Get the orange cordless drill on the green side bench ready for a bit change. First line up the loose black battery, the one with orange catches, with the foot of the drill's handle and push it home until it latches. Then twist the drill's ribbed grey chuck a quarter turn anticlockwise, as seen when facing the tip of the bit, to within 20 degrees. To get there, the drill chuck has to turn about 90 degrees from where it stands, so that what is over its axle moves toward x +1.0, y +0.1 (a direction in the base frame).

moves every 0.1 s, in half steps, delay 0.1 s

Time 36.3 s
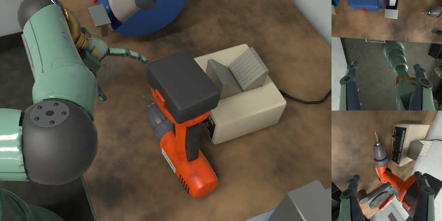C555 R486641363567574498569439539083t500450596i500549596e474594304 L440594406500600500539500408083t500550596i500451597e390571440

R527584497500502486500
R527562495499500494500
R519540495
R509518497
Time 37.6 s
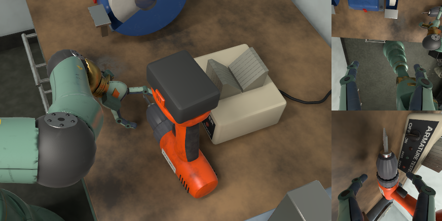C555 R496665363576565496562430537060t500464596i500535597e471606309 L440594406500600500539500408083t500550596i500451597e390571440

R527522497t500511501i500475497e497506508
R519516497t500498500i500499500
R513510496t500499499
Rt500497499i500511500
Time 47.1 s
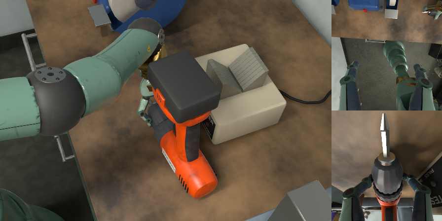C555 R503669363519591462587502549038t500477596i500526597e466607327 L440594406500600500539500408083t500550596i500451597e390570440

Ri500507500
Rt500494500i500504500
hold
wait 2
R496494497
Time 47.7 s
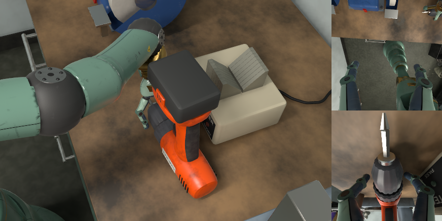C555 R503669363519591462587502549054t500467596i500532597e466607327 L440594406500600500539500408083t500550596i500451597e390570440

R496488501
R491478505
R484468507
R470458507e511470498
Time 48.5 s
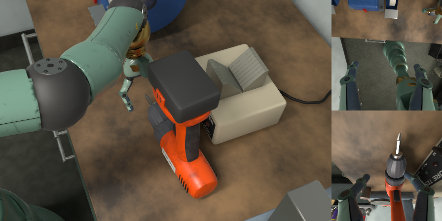C555 R494658366519591462587502549054t500467596i500532597e469600324 L440594406500600500539500408083t500550596i500451597e390570440

R431458500
R447468501
R465480500
R482490499
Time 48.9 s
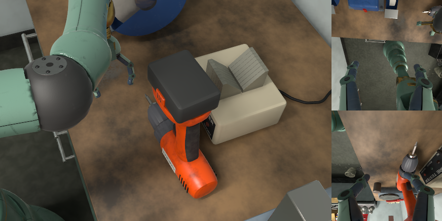C555 R480650367519591462587502549054t500467596i500532597e470595321 L439594406500600500539500408083t500550596i500451597e390570440

hold
hold
hold
R499498496
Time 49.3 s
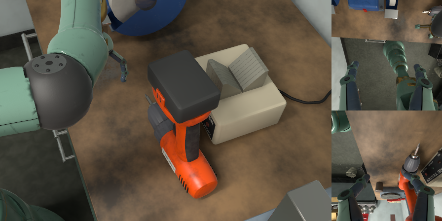C555 R478649367519591462587502549054t500467596i500532597e470595321 L440594406500600500539500408083t500550596i500451597e390570440

hold
hold
hold
hold
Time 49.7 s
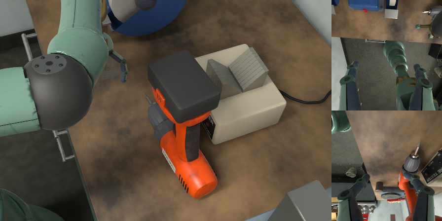C555 R478648367519591462587502549054t500467596i500532597e470595321 L440594406500600500539500408083t500550596i500451597e390570440

hold
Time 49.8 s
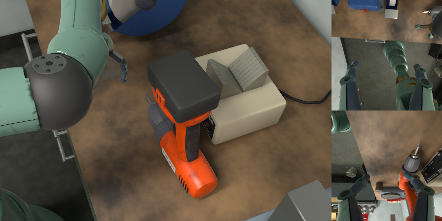C555 R478648367519591462587502549054t500467596i500532597e470595321 L440594406500600500539500408083t500550596i500451597e390570440

R498498498
done
